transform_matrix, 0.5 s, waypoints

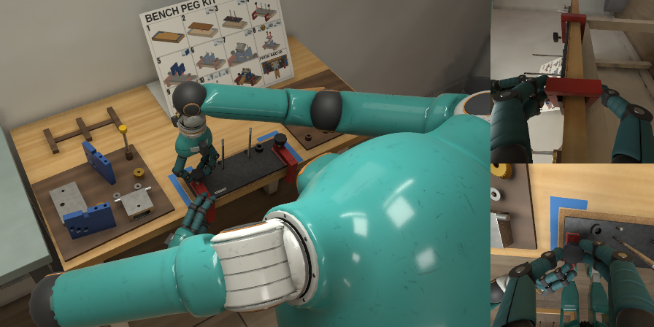R 458 118 65, 0 -1 -100, 14 -99 1, 24, tips 0 -21 145, 12 18 146, -12 21 147. L 396 123 -9, 52 -85 0, 0 0 -100, 70, tips 0 46 145, 12 -42 147, -12 -42 147. Base. Camera -203 425 934, 54 -37 -75, -53 -85 3
right matrix: 0.991 0.135 0.002 0.458 0.135 -0.991 -0.006 0.118 0.001 0.006 -1.000 0.065; gripper: 0.024; thumb: 0.000 -0.021 0.145; index: 0.012 0.018 0.146; middle: -0.012 0.021 0.147
left matrix: -0.852 -0.001 0.523 0.396 -0.523 0.005 -0.852 0.123 -0.002 -1.000 -0.004 -0.009; gripper: 0.070; thumb: 0.000 0.046 0.145; index: 0.012 -0.042 0.147; middle: -0.012 -0.042 0.147
base: 0.000 0.000 0.000

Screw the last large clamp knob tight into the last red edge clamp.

right matrix: 0.989 -0.146 0.006 0.457 -0.145 -0.989 -0.006 0.118 0.006 0.005 -1.000 0.066; gripper: 0.009; thumb: 0.000 -0.010 0.141; index: 0.012 0.010 0.143; middle: -0.012 0.008 0.143
left matrix: -0.851 -0.005 0.526 0.397 -0.526 0.005 -0.851 0.123 0.002 -1.000 -0.007 -0.008; gripper: 0.055; thumb: 0.000 0.020 0.142; index: 0.012 -0.026 0.145; middle: -0.012 -0.025 0.145
